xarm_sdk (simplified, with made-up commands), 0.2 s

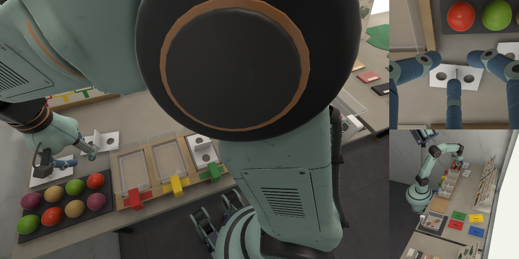R 344 344 114, -1 -1 -100, 66 75 -1, 33, tips 0 -25 147, 21 12 147, -21 12 147. Base. Head -29 57. Camera 39 177 528, 47 -26 -84, -48 -88 0
arm.set_servo_cartesian([343.5, 343.7, 114.0, -179.2, -0.2, 138.8])
arm.set_gripper_position(199)
arm.move_thumb(0.0, -24.7, 146.7)
arm.move_index(21.3, 12.1, 146.7)
arm.move_middle(-21.3, 12.2, 146.7)
base.move(0.0, 0.0, 0.0)
head.move(-28.7, 57.4)

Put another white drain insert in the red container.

arm.set_servo_cartesian([369.5, 389.4, 112.1, -179.7, -0.2, 129.3])
arm.set_gripper_position(212)
arm.move_thumb(0.0, -25.7, 146.7)
arm.move_index(22.3, 13.1, 146.7)
arm.move_middle(-22.3, 13.2, 146.7)
